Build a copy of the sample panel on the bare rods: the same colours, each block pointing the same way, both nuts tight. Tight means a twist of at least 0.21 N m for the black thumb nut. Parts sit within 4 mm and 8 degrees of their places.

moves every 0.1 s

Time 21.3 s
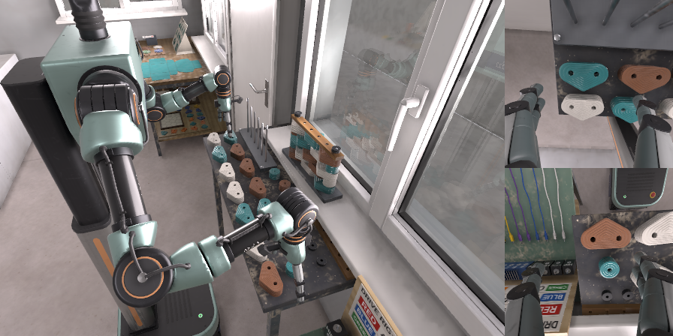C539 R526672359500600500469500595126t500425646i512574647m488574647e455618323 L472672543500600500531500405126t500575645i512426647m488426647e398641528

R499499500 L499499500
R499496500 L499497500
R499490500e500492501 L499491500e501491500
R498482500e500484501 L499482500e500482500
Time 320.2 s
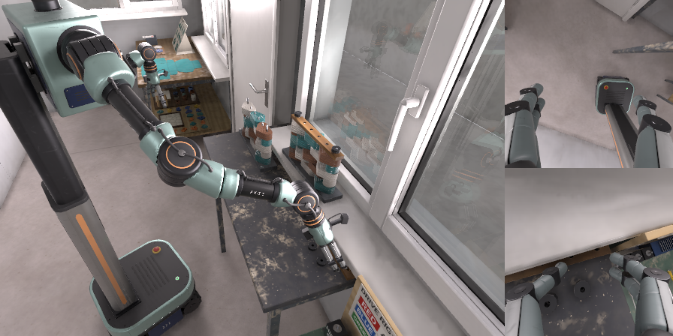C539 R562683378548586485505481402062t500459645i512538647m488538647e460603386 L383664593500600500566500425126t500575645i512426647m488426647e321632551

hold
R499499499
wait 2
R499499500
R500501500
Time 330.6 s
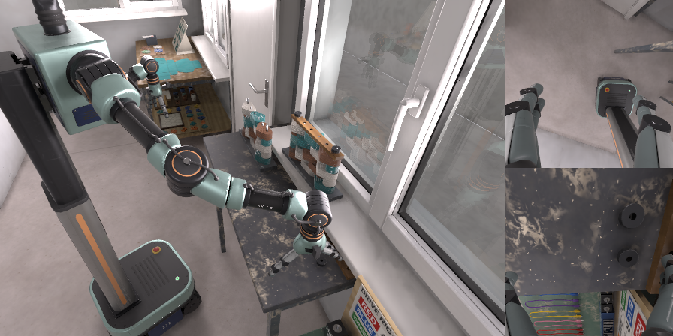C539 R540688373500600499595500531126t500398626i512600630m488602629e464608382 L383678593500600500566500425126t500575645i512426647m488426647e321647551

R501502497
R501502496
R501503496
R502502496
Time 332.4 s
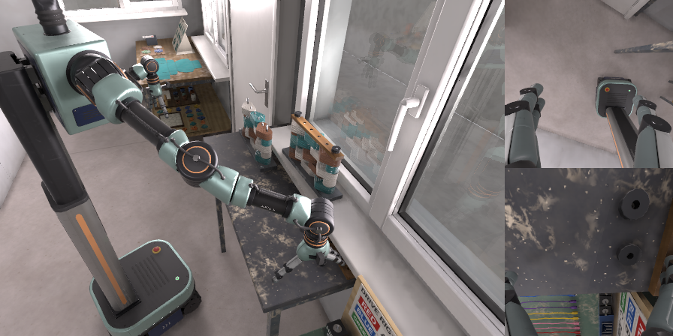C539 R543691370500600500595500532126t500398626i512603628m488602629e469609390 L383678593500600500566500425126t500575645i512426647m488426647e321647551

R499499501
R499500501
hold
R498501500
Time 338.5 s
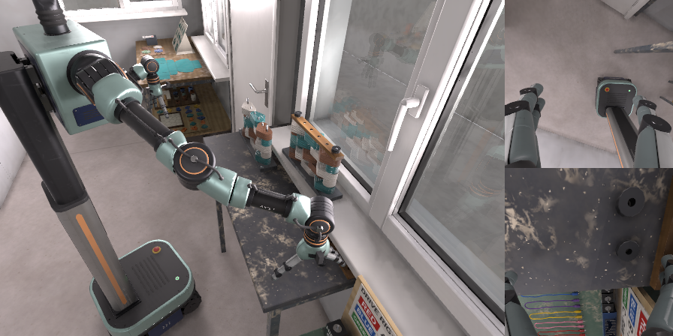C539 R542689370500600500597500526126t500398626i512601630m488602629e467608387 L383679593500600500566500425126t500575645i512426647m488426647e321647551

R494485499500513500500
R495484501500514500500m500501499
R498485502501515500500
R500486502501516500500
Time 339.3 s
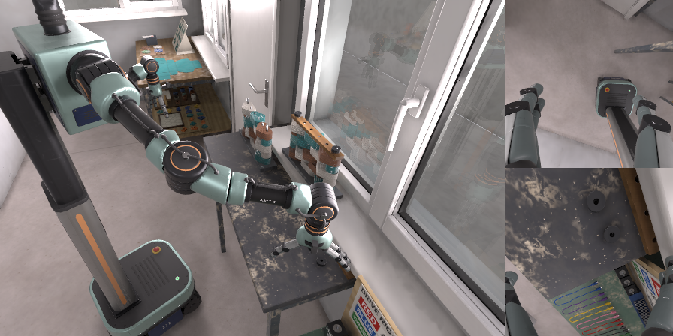C539 R542679371500600500599500483126t500398626i512603628m488601629e465603380 L383678593500600500566500425126t500575645i512426647m488426647e321647551

R504491504500516499500
R505492505500515499500
R506493504500515500500
R506495504500516500500
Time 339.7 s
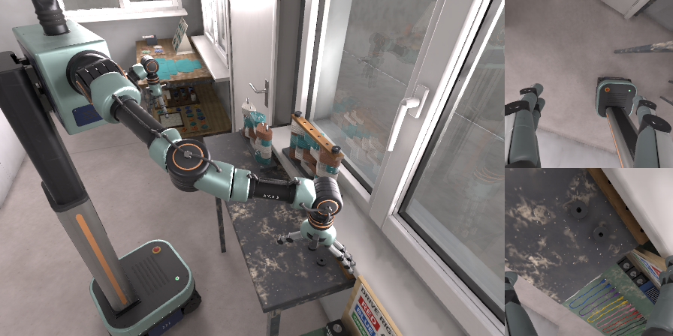C539 R545676373500600500592500461126t500398626i512603628m488601629e467603383 L383678593500600500566500425126t500575645i512426647m488426647e321647551

R506496505500515500500
R505497504500513500500
R505497503500510500500
R503498502500508500500
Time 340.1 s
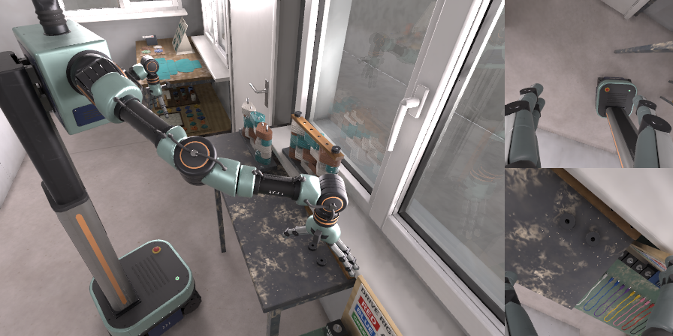C539 R548675374500600500583500444126t500398626i512603628m488601629e470604388 L383679593500600500566500425126t500575645i512426647m488426647e321647551

R501498502500505500500
hold
hold
hold
R499502500e500504500 L498503500e501503500
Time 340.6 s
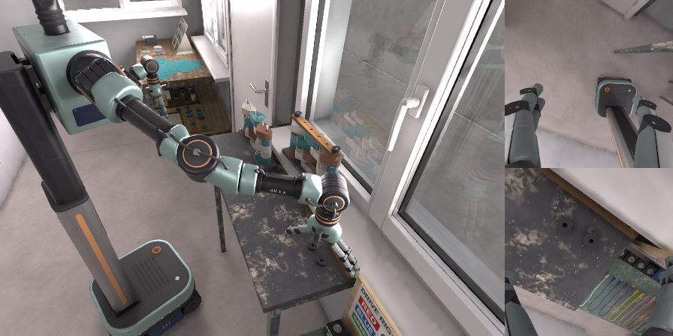C539 R548675375500600500580500440126t500398626i512603628m488601629e471604389 L383678593500600500566500425126t500575645i512426647m488426647e321647551

R499509500e500511501 L499510500e501511500
R498517500e500519501 L499519500e501519500
R499522500e501523501 L499524501e501522499
R499524500e501524502 L499525500e501523499
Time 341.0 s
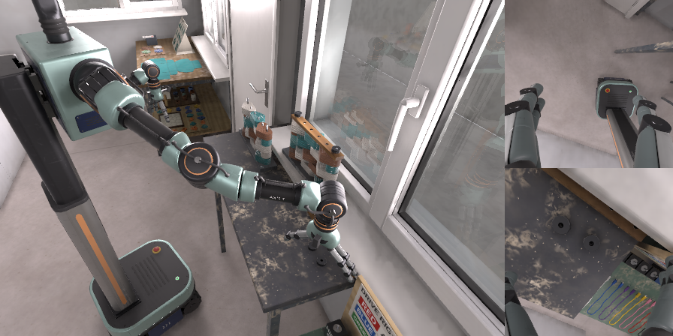C539 R548682375500600500580500440126t500398626i512603628m488601629e472610390 L383686593500600500566500425126t500575645i512426647m488426647e321653551

R499521501e500523501 L499522500e501522500
R498515500e499519498 L498515500e501519502
L498506500
hold
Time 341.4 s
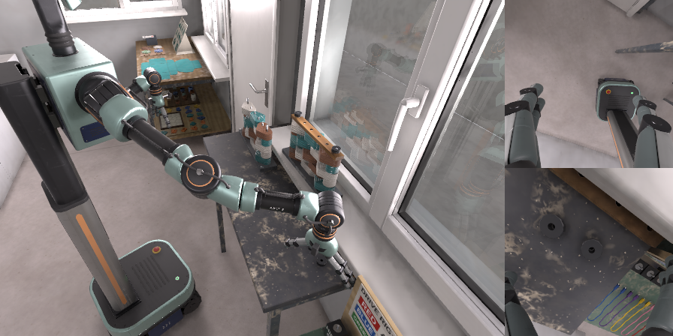C539 R549690375500600500580500440126t500398626i512603628m488601629e471618389 L383693593500600500566500425126t500575645i512426647m488426647e320661551

hold
hold
hold
hold
R498501501
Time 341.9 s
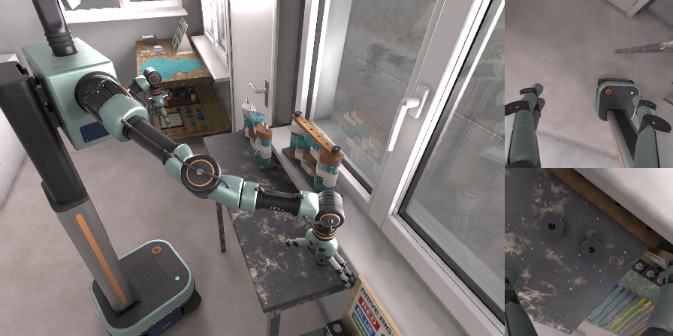C539 R549689375500600500580500440126t500398626i512603628m488601629e472618390 L383693593500600500566500425126t500575645i512426647m488426647e321661551

R498503501
R499505500
R499505500
R499504500
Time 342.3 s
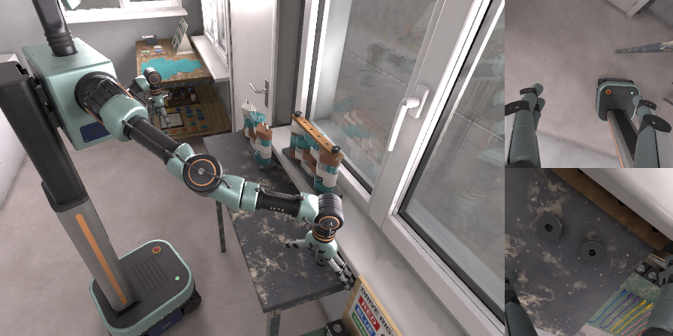C539 R549692375500600500580501440126t500398626i512603628m488601629e472618391 L383693593500600500566500425126t500575645i512426647m488426647e321661551

R499504500
R500504501
R500503501
R501501502
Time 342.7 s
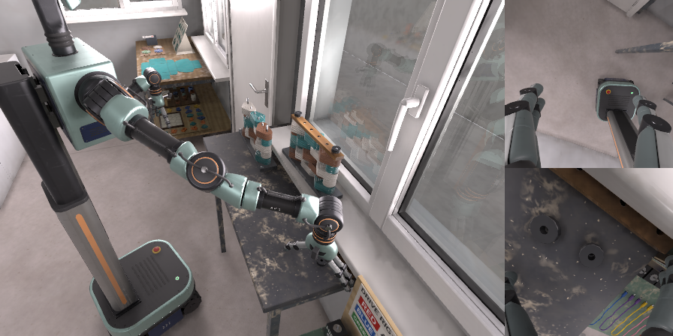C539 R549694375500600500580501440126t500398626i512603628m488601629e474618394 L383693593500600500566500425126t500575645i512426647m488426647e321661551

R501500502
R501499502
R500499502
R500498501
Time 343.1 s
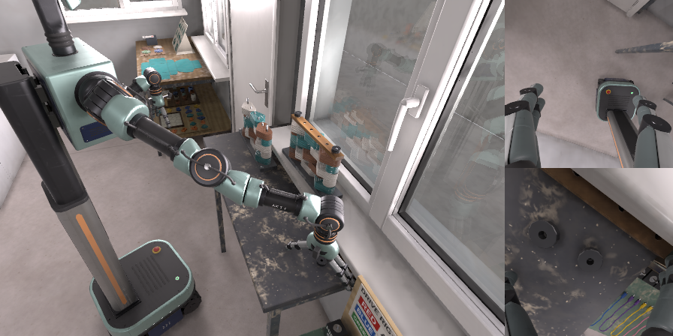C539 R550694376500600500580500440126t500398626i512603628m488601629e476617397 L383693593500600500566500425126t500575645i512426647m488426647e321661551

hold
R498498500
hold
hold
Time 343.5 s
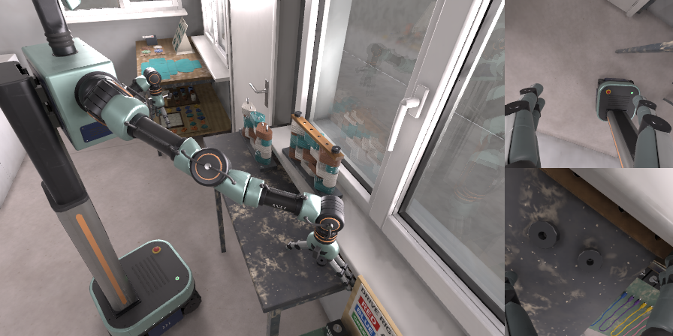C539 R550694376500600500580500440126t500398626i512603628m488601629e476617397 L383693593500600500566500425126t500575645i512426647m488426647e321661551

hold
R498498501
R497498502
R496498502500498499500
R495497502500495499500
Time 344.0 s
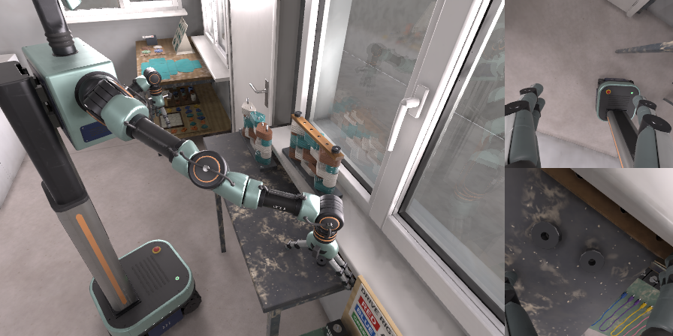C539 R550694376500600500581500441126t500398626i512603628m488601629e474618395 L383693593500600500566500425126t500575645i512426647m488426647e321661551

R493497502500493500500
R492498501500491500500
R492498500500491500500
R493498500500490500500i500499501
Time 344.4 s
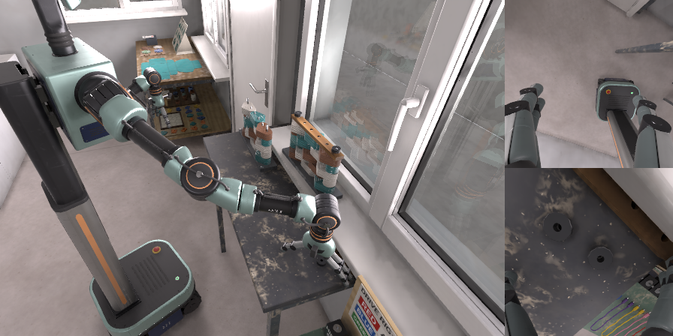C539 R548694376500600500587500451126t500398626i512603628m488601629e470620389 L383693593500600500566500425126t500575645i512426647m488426647e321661551

R493498499500490500500
R493499498500490500500
R493499497500490500500
R493498497500489500500
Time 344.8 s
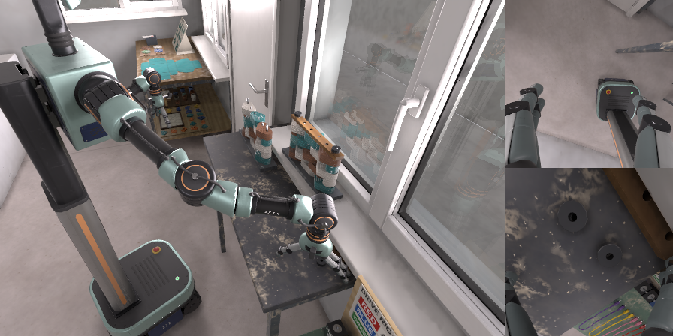C539 R545694376500600500594500465126t500398626i512603628m488601629e468620385 L383693593500600500566500425126t500575645i512426647m488426647e321661551

R494498496500489500500
R495499496500489500500
R495499496500489500500
R495498495500488500500
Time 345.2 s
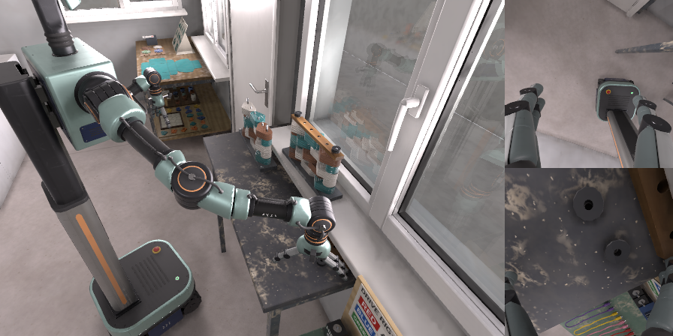C539 R544694374500600499598500478126t500398626i512603628m488601629e466619382 L383693593500600500566500425126t500575645i512426647m488426647e321661551

R495498495500488500500
R495498495500488500500
R495499495500487500500
R496499495500486500500i500499500
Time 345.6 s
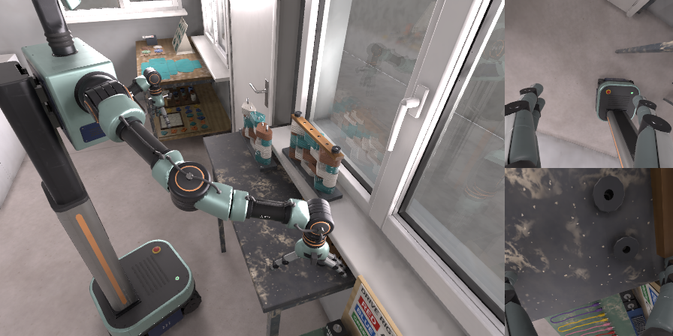C539 R542694371500600499600500498126t500398626i512603628m488601629e465617380 L383693593500600500566500425126t500575645i512426647m488426647e321661551

R496499496500487500500
R496499497500487500500
R496499499500488500500
R496499501500489500500i500502498
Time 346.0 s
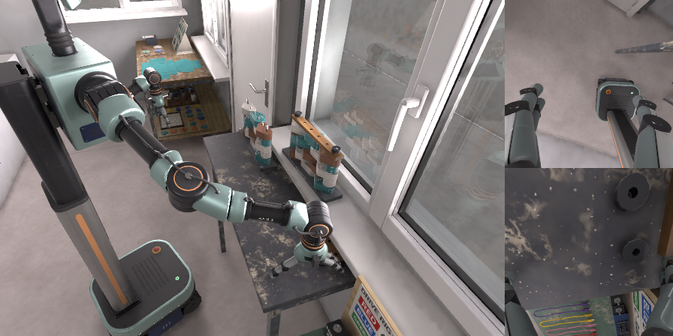C539 R541694370500600500599500517126t500398626i512600630m488601629e464617379 L383693593500600500566500425126t500575645i512426647m488426647e321661551

R495498502500490500500i500503497
R495498503500492500500i500504497
R495498504500494500500
R495498505500496500500i500504496
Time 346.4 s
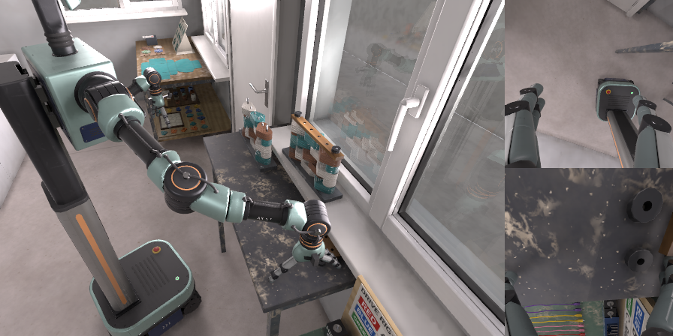C539 R540694371500600500596500529126t500398626i512602629m488601629e463615377 L383693593500600500566500425126t500575645i512426647m488426647e321661551

R495498505500498500500i500502498
R495498505500499500500
R496498505
R497498503i500504497
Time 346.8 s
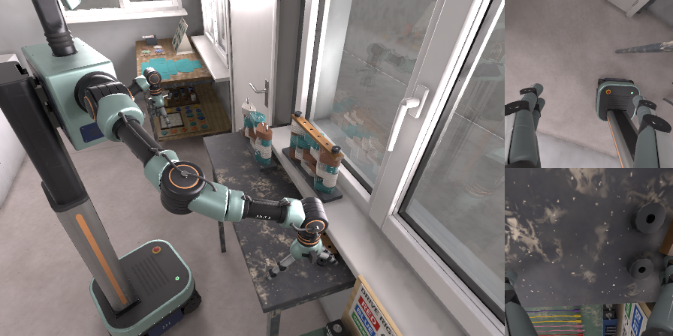C539 R539694373500600499595500531126t500398626i512601629m488601629e462613375 L383693593500600500566500425126t500575645i512426647m488426647e321661551

Ri500502498
hold
R498499500i500499501
hold
L499498500
R498499500e500500502 L499495500e501496500
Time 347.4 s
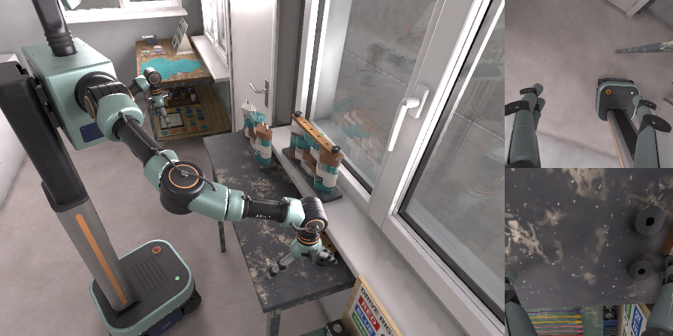C539 R539694374500600499595500531126t500398626i512603628m488601629e462613375 L383692593500600500566500425126t500575645i512426647m488426647e321661551

Re500500505 L499491500e500491500
Re500500507 L498487501e500486500
Re501499510 L498484500e500484500
Re502498511 L498482500e501482500
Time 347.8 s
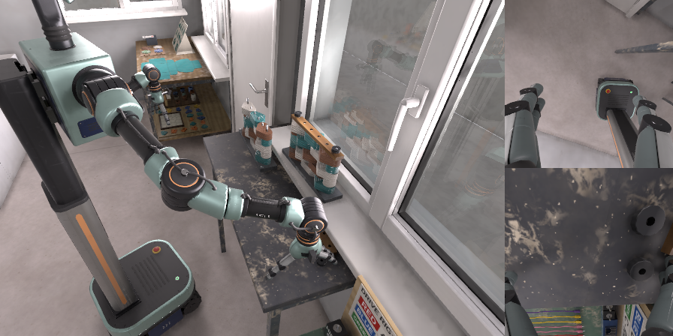C539 R539694373500600500595500531126t500398626i512603628m488601629e462613377 L383687593500600500566500425126t500575645i512426647m488426647e321656551

Re502497512 L499481500e501481499
Re503495513 L499481500e501481500
Re503495512 L499483500e501483500
Re503495510 L498487500e501487500
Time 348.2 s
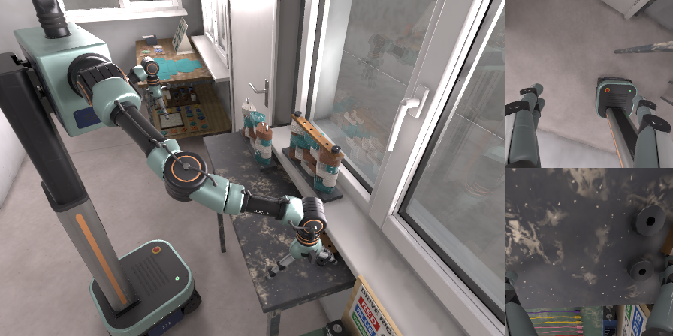C539 R539694373500600500595500531126t500398626i512603628m488601629e463611383 L383680593500600500566500425126t500575645i512426647m488426647e321648551

R499498500e502496507 L498490500e501490500
Re501497504 L499494500e501495500
hold
hold
